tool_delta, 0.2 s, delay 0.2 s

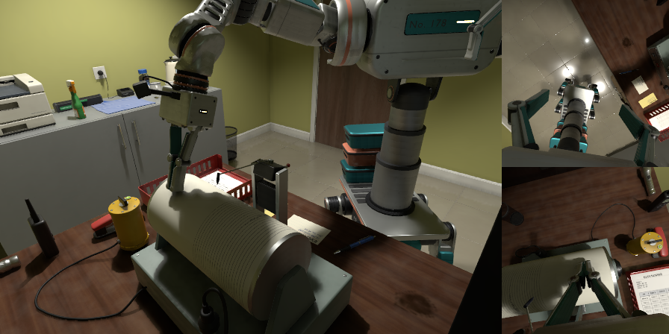R -163 290 510, -25 94 -25, -71 0 71, 2. L 553 115 687, 0 100 0, -100 0 0, 144. Camera 1317, -2 46 89, 100 5 0

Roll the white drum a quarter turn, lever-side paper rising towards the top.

R452496435500499500534 L500501500
